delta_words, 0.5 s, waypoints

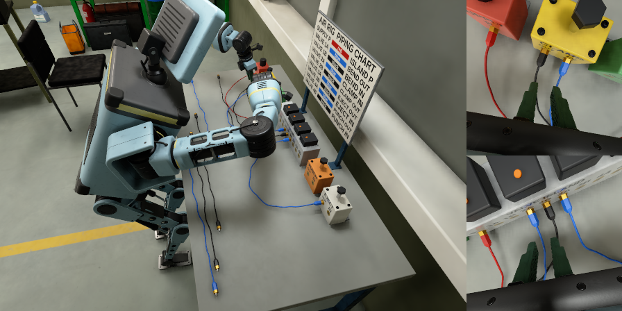R 168 769 889, 27 96 2, 4 1 -100, 21. L 94 770 1231, 24 96 10, 37 0 -93, 21. Base. Camera 861, 0 74 67, 100 0 0

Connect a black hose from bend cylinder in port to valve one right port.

R left 51 up 2 near 27 cw 27 open 5 L left 69 up 3 away 41 ccw 26 open 5 B500500500
